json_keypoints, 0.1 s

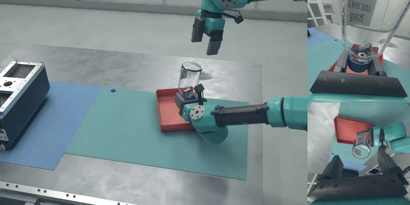R 812 -176 298, 16 9 -98, -50 86 -1, 88. L 873 -141 100, 50 -87 -1, -85 -49 -19, 46. Camera 862 901 881, 9 -79 -61, -100 -9 -4
{"right": {"points": [792.6, -186.3, 415.7, 839.0, -222.6, 298.1, 784.6, -129.4, 297.4]}, "left": {"points": [813.9, -36.8, 101.1, 845.4, -156.9, 93.9, 901.5, -125.0, 106.6]}}

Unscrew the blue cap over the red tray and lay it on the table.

{"right": {"points": [813.0, -172.8, 409.6, 859.2, -208.6, 291.7, 805.5, -114.9, 291.7]}, "left": {"points": [813.3, -37.2, 100.6, 849.6, -154.8, 95.0, 897.2, -127.3, 105.5]}}
